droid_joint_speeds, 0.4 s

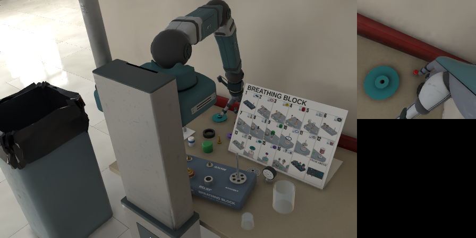R joints -15 85 75 11 37, 555 164 42, -42 26 -87, 83 -28 -49, 72, tips 15 -12 123, 15 106 123, 6 44 74. Torso joints 939. Base. Camera -622 -707 996, 58 61 -54, 67 -74 -12

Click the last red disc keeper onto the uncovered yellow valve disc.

[-0.01, 0.00, -0.01, 0.01, 0.00, 0.25, 0.000, 0.000, 0.000, 0.000, 0.000, 0.000, 0.000, 0.000, 0.000, 0.000, 0.000, 0.000, 0.000]
